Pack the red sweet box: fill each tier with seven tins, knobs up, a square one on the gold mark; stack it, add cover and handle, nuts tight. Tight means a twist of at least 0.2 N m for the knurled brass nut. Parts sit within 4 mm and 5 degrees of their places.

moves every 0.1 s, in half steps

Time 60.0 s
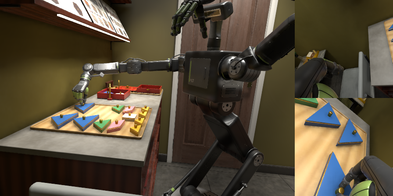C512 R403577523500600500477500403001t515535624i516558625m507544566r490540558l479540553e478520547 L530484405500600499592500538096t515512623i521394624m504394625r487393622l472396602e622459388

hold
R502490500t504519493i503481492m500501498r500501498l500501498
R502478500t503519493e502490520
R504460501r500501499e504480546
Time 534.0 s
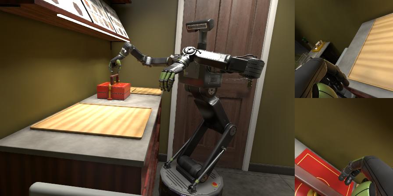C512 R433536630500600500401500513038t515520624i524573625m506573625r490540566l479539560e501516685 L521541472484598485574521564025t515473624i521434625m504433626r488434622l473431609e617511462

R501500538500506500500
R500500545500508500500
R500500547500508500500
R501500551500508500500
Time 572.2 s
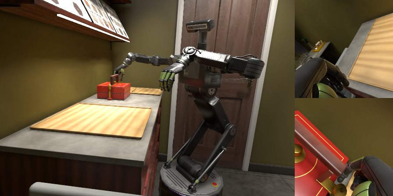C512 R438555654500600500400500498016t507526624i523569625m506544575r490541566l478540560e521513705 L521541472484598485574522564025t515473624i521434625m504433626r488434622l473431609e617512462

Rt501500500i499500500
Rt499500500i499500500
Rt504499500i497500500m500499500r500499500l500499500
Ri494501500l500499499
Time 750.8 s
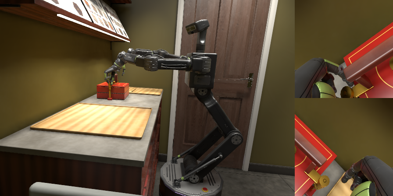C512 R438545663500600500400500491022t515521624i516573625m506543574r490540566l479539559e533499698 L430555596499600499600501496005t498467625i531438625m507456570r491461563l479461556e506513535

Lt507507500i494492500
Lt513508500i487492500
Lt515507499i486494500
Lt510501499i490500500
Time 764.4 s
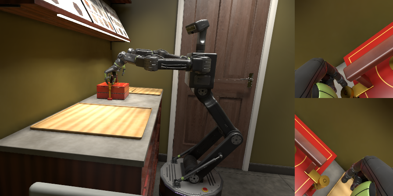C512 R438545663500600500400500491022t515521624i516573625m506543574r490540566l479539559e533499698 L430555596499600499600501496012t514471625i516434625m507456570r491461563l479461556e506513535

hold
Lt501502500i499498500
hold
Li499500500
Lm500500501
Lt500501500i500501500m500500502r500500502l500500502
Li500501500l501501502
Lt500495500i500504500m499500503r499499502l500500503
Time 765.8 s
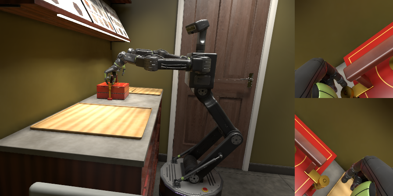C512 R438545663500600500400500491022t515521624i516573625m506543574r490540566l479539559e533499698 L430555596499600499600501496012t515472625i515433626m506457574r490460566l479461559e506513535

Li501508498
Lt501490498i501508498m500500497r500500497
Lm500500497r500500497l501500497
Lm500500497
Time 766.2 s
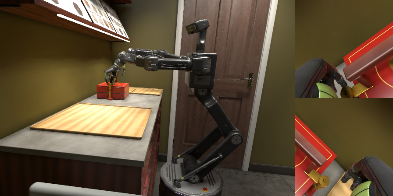C512 R438545663500600500400500491022t515521624i516573625m506543574r490540566l479539559e533499698 L430555596499600499600501496011t515471624i515434625m506457570r490460562l479461556e506513535

Lm500500497r500500497
Li501509498m500500497r500499497l500500498
hold
Lt501494498i500506499m500500497r500499498l500499498
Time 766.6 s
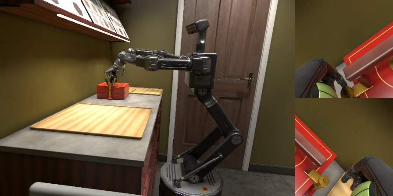C512 R438545663500600500400500491022t515521624i516573625m506543574r490540566l479539559e533499698 L430555596499600499600501496011t515471625i515434625m506457566r490459559l479461553e506513535

Lt501495499i500504499m500499499r500498499l500499500
Lm500499501r500499501
Lt501495499l500499502
Lm500500502r500500502
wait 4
Lt501492498i501507498m500500501r500500501l500500501
Lt500502500i500498500m500500502r500500502
Lt500505500i500495500m500500503r500500503l500500502
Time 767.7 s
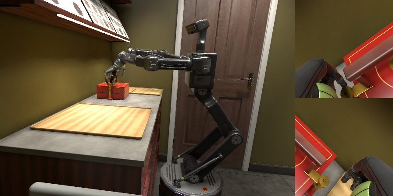C512 R438545663500600500400500491022t515521624i516573625m506543574r490540566l479539559e533499698 L430555596499600499600501496012t515471625i515433625m506456568r490458561l478459555e506513535

Lm500500503l500500502
Lm500500503r500500502l500500502
Lr500500502l500500502
Lm500500502
Lt500497500i500503500r500500502
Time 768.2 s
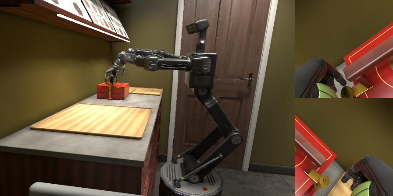C512 R438545663500600500400500491022t515521624i516573625m506543574r490540566l479539559e533499698 L430555596499600499600501496019t515476625i515429625m506456572r490458565l478459558e506513535

Lt501492499i501509499l501500501
Lt501487498i501513498m500499501
Lt498488498i501512498
Li502510498
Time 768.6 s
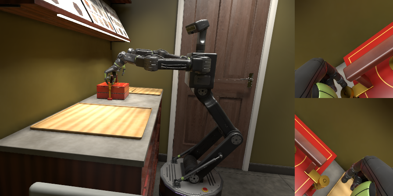C512 R438545663500600500400500491022t515521624i516573625m506543574r490540566l479539559e533499698 L430555596499600499600501496011t514471624i515434625m507456573r490458566l479459559e506513535

Lt497490498i503510498m500500501r500500501l500500501
Lt497489497i504510497
Lt496488498i505511497
Lt496487498i505512497
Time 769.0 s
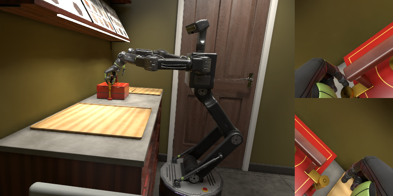C512 R438545663500600500400500491022t515521624i516573625m506543574r490540566l479539559e533499698 L430555596499600499600501496009t509470625i521436625m506456574r490458567l479459560e506513535

Lt496486498i504512497
Lt498486498i503512497
Lt500486498i501512497
Lt496497500i503502500
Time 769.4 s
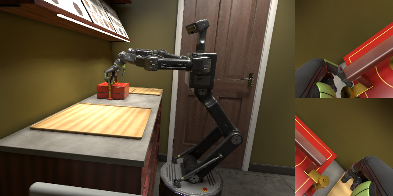C512 R438545663500600500400500491022t515521624i516573625m506543574r490540566l479539559e533499698 L430555596499600499600501496002t502465624i528440625m506456574r490458567l479459560e506513535

Lt496501500i504499500
Lt495503500i504497500
Lt499504500i502496500
Lt505507500i496493500m500500501
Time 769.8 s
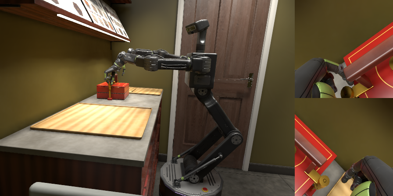C512 R438545663500600500400500491022t515521624i516573625m506543574r490540566l479539559e533499698 L430555596499600499600501496007t498468625i531437625m506456574r490458567l479459560e506513535

Lt512508500i488492500
Lt515507500i485493500
Lt512503500i489498500
Lt507496499i495505499
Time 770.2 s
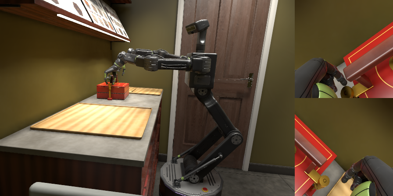C512 R438545663500600500400500491022t515521624i516573625m506543574r490540566l479539559e533499698 L430555596499600499600501496017t514475625i516430625m506456575r490458567l479459560e506513535

Lt503490498i499511498
Lt501487498i500513498
Lt498490498i501510498
Lt497490498i502510498
Lt497490498i504510498
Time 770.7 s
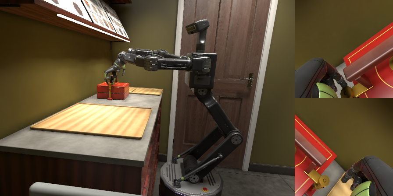C512 R438545663500600500400500491022t515521624i516573625m506543574r490540566l479539559e533499698 L430555596499600499600501496010t514470625i515435625m507456575r490458567l479459560e506513535

L502500498t496489498i505510498
Lt496488498i505511498
Lt496486498i504511497
Lt497486498i503512497
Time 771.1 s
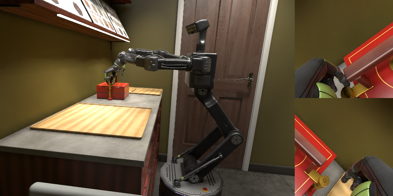C512 R438545663500600500400500491022t515521624i516573625m506543574r490540566l479539559e533499698 L430555596499600499600501496008t507469625i523437625m507456575r490458567l479459560e506513535

Lt499486498i502512497
Lt501487498
Lt496499500i504500500
Lt495502500i505497500
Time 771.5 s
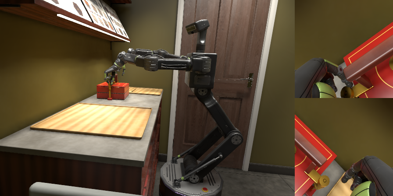C512 R438545663500600500400500491022t515521624i516573625m506543574r490540566l479539559e533499698 L430555596499600499600501496002t500465625i528441625m507456575r490458567l479459560e506513535

Lt496503500i504496500
Lt502506500i499494500
Lt509508500i491492500
Lt515508500i486492500
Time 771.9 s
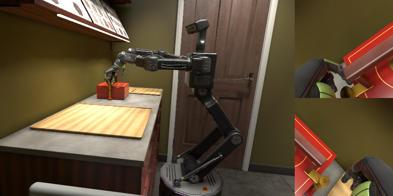C512 R438545663500600500400500491022t515521624i516573625m506543574r490540566l479539559e533499698 L430555596499600499600501496010t501470625i528434625m507456575r490458567l479459560e506513535

Lt514505499i487496500
Lt509499499i492502500
Lt504492499i497509499
Lt502488498i500513498
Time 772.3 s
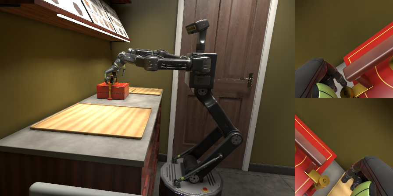C512 R438545663500600500400500491022t515521624i516573625m506543574r490540566l479539559e533499698 L430555596499600499600501496013t514472624i515433625m507456575r490458567l479459560e506513535

Lt499489498i502511498
Lt498490498
Lt497490498i503510498
Lt497489498i504510498
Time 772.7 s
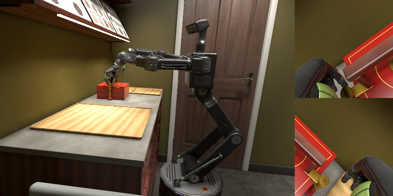C512 R438545663500600500400500491022t515521624i516573625m506543574r490540566l479539559e533499698 L430555596499600499600501496010t513471624i517435625m507456575r490458567l479459560e506513535

Lt496488498i505510497
Lt496487498i505511497
Lt497486498i504512497
Lt498486498i502512497
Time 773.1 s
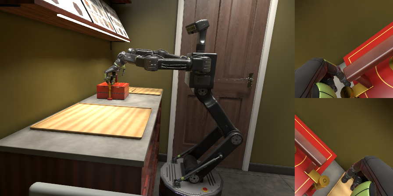C512 R438545663500600500400500491022t515521624i516573625m506543574r490540566l479539559e533499698 L430555596499600499600501496008t506469625i524437625m507456575r490458567l479459560e506513535

Lt500486498
Lt496497500i503501500
Lt495501500i504498500
Lt496502500i505497500
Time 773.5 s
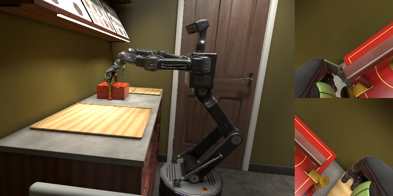C512 R438545663500600500400500491022t515521624i516573625m506543574r490540566l479539559e533499698 L430555596499600499600501496003t499466625i529440625m507456575r490458567l479459560e506513535

Lt500504500i501495500
Lt506507500i494493500
Lt513509500i487492500
Lt515507500i486494500
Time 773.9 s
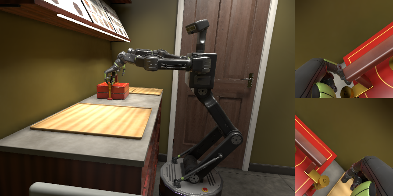C512 R438545663500600500400500491022t515521624i516573625m506543574r490540566l479539559e533499698 L430555596499600499600501496013t504472625i525432625m507456575r490458567l479459560e506513535

Lt511502499i490499500
Lt506494499i496506499
Lt502489498i499512498
Lt501488498i501512498
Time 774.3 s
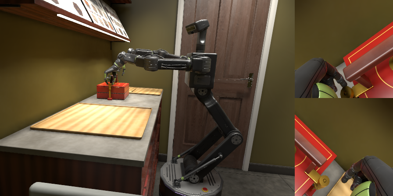C512 R438545663500600500400500491022t515521624i516573625m506543574r490540566l479539559e533499698 L430555596499600499600501496011t514471624i515434625m507456575r490458567l479459560e506513535

Lt498490498
Lt498490498i503509498
Lt497489498i504510498
Lt496489498i505510498
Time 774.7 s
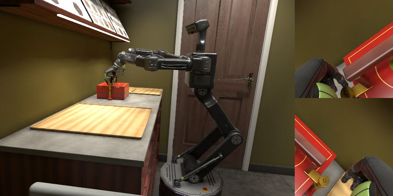C512 R438545663500600500400500491022t515521624i516573625m506543574r490540566l479539559e533499698 L430555596499600499600501496010t512470625i518435625m507456575r490458567l479459560e506513535

Lt496487498i505511497
Lt496486498i504511497
Lt497486498i503512497
Lt499486498i501512497
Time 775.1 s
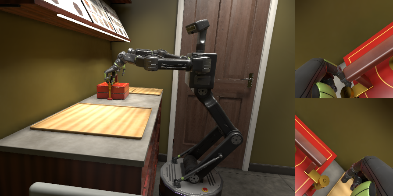C512 R438545663500600500400500491022t515521624i516573625m506543574r490540566l479539559e533499698 L430555596499600499600501496004t503467625i526439625m507456575r490458567l479459560e506513535

Lt501487498
Lt496499500i504499500
Lt495502500i505497500
Lt497504500i503495500
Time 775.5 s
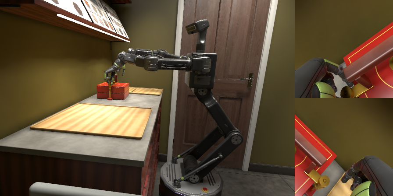C512 R438545663500600500400500491022t515521624i516573625m506543574r490540566l479539559e533499698 L430555596499600499600501496004t498466625i531439625m507456575r490458567l479459560e506513535

Lt503507500i497493500
L504498497t511508500i490492500
Lt515508500i486493500
Lt513504499i488497500
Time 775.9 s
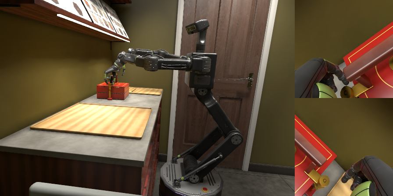C512 R438545663500600500400500491022t515521624i516573625m506543574r490540566l479539559e533499698 L430555596499600499600501496017t510474625i519430625m507456575r490458567l479459560e506513535

Lt508497499i494503500
Lt503490499i498510499
Lt502487498i501513498
Lt498490498i501511498
Lt498490498i502510498
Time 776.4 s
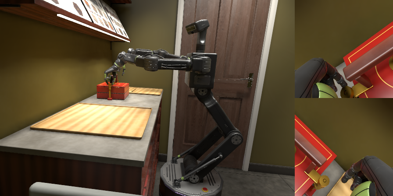C512 R438545663500600500400500491022t515521624i516573625m506543574r490540566l479539559e533499698 L430555596499600499600501496010t514470624i516434625m507456575r490458567l479459560e506513535

Lt497490498i503510498
Lt496489498i504510497
Lt496488498i505511497
Lt496487498i505512497
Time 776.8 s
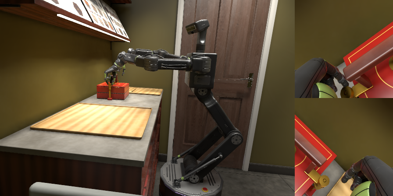C512 R438545663500600500400500491022t515521624i516573625m506543574r490540566l479539559e533499698 L430555596499600499600501496009t509470625i520435625m507456575r490458567l479459560e506513535

Lt497486498i504512497
Lt498486498i502512497
Lt500487498i500512497
Lt496499500i503501500
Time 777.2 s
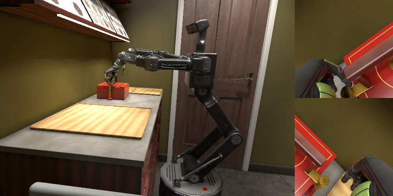C512 R438545663500600500400500491022t515521624i516573625m506543574r490540566l479539559e533499698 L430555596499600499600501496002t502465625i527440625m507456575r490458567l479459560e506513535

Lt495502500i505498500
Lt496503500i504497500
Lt501505500i500495500
Lt508507500i493492500
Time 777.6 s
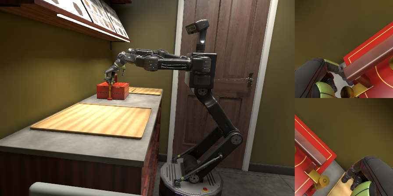C512 R438545663500600500400500491022t515521624i516573625m506543574r490540566l479539559e533499698 L430555596499600499600501496006t497468625i531437625m507456575r490458567l479459560e506513535

Lt514508500i487492500
Lt514507500i486494500
Lt510501500i491501500
Lt505493499i496508499
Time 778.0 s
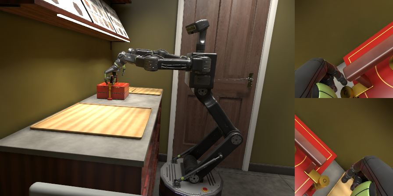C512 R438545663500600500400500491022t515521624i516573625m506543574r490540566l479539559e533499698 L430555596499600499600501496018t513475625i516429625m507456575r490458567l479459560e506513535

Lt502487498i500513498
Lt498488498i501512498
Li502510498
Li503510498
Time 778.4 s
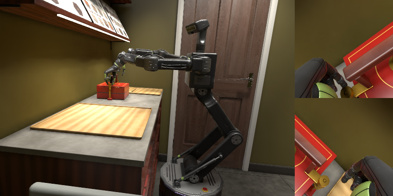C512 R438545663500600500400500491022t515521624i516573625m506543574r490540566l479539559e533499698 L430555596499600499600501496010t513470625i515435625m507456575r490458567l479459560e506513535

Lt498490497i504510497
Lt496489497i504510497
Lt496488497i504511497
Lt496487498i503511497
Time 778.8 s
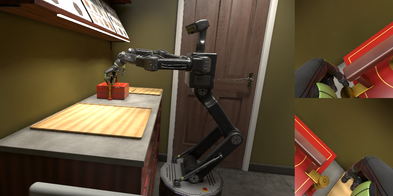C512 R438545663500600500400500491022t515521624i516573625m506543574r490540566l479539559e533499698 L430555596499600499600501496009t509470624i521436625m507456575r490458567l479459560e506513535

Lt498487498i503512497
Lt499487498
Lt497498500i504502500
Lt496501500i504499500
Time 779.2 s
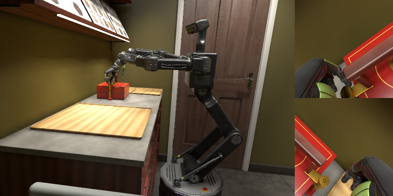C512 R438545663500600500400500491022t515521624i516573625m506543574r490540566l479539559e533499698 L430555596499600499600501496004t503466624i526438625m507456575r490458567l479459560e506513535

Lt495503500i504497500
Lt498504500i501495500
Lt505506500i496494500
Lt511507500i490494500
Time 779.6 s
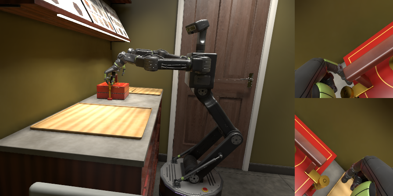C512 R438545663500600500400500491022t515521624i516573625m506543574r490540566l479539559e533499698 L430555596499600499600501496011t500471625i528434625m507456575r490458567l479459560e506513535

Lt514506500i487495500
Lt510502500i490499500
Lt506495499i495505499
Lt502489498i499511498
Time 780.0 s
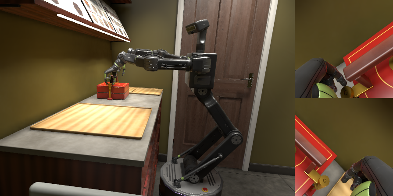C512 R438545663500600500400500491022t515521624i516573625m506543574r490540566l479539559e533499698 L430555596499600499600501496016t514474625i515431625m507456575r490458567l479459560e506513535

Lt502487498i501513498
Lt498490498
Li502509498
Li502509498
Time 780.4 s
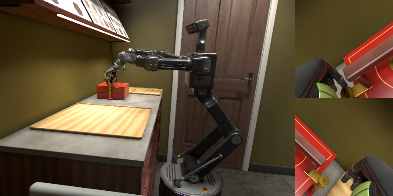C512 R438545663500600500400500491022t515521624i516573625m506543574r490540566l479539559e533499698 L430555596499600499600501496010t513470624i516435625m507456575r490458567l479459560e506513535

hold
Lt498490498i502509498
hold
Li503510498
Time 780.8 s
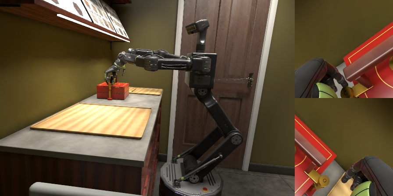C512 R438545663500600500400500491022t515521624i516573625m506543574r490540566l479539559e533499698 L430555596499600499600501496010t512470625i517435625m507456575r490458567l479459560e506513535

Li502510497
Lt499490498
Lt499502500i501498500
Lt498505500i501494500
